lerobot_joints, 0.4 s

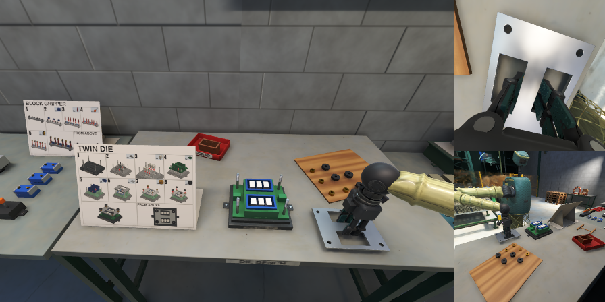R joints 115 85 54 130 -96 -80 -41, 507 -428 38, -1 0 -100, -100 6 1, 33. Torso joints 638. Base. Camera 138 -4 659, 79 -1 -62, -1 -100 0
{"j1.pos": 114.6, "j2.pos": 84.6, "j3.pos": 54.2, "j4.pos": 130.3, "j5.pos": -95.6, "j6.pos": -80.2, "j7.pos": -41.1, "grip.pos": 29, "t1.pos": 637.8, "forward.pos": 0.0, "left.pos": 0.0, "turn_left.pos": 0.0}

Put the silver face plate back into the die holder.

{"j1.pos": 117.7, "j2.pos": 81.7, "j3.pos": 62.5, "j4.pos": 131.4, "j5.pos": -87.4, "j6.pos": -87.6, "j7.pos": -37.9, "grip.pos": 13, "t1.pos": 637.5, "forward.pos": 0.0, "left.pos": 0.0, "turn_left.pos": 0.0}
